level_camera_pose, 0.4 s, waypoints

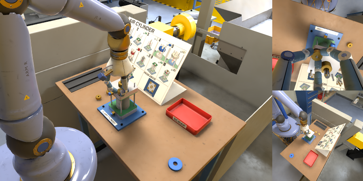R -48 485 586, 0 100 0, -43 0 90, 19, tips 0 -19 145, 14 7 144, -15 10 145. Base. Camera 646, 2 64 77, 100 -3 0
R488621397500600500457500590019t500500500i500500500m500500500 B500500500

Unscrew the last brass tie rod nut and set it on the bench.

R488621397500600500456500590027t500496500i504502501m496502501
